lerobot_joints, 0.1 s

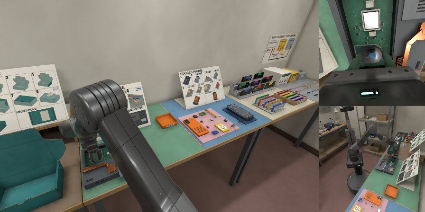R joints -78 53 66 0 61 -65, 247 578 31, 0 0 -100, -60 -80 0, 61. Torso joints 455. Base. Camera -89 44 659, 76 38 -52, 45 -89 0
{"j1.pos": -78.1, "j2.pos": 52.8, "j3.pos": 66.3, "j4.pos": 0.2, "j5.pos": 60.8, "j6.pos": -64.9, "grip.pos": 55, "t1.pos": 455.0, "forward.pos": 0.0, "left.pos": 0.0, "turn_left.pos": 0.0}

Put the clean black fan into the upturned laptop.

{"j1.pos": -78.1, "j2.pos": 53.0, "j3.pos": 66.6, "j4.pos": 0.2, "j5.pos": 60.4, "j6.pos": -64.9, "grip.pos": 46, "t1.pos": 455.0, "forward.pos": -0.1, "left.pos": -0.1, "turn_left.pos": 0.0}
